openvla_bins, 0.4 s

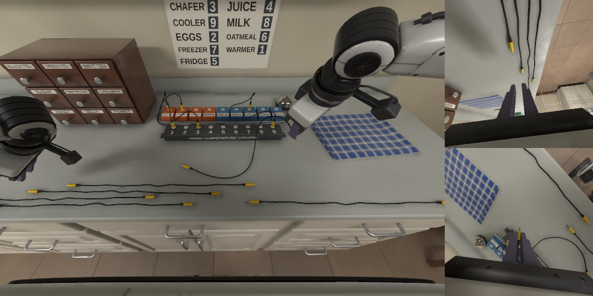R 207 -46 446, 10 33 94, -78 61 -13, 9. L -535 65 422, -71 46 54, 1 77 -64, 17. Base. Head 0 50. Camera 450, 0 -64 -77

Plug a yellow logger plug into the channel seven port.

80 116 128 163 121 177 0 128 128 128 128 128 128 33 128 128 128 128 128
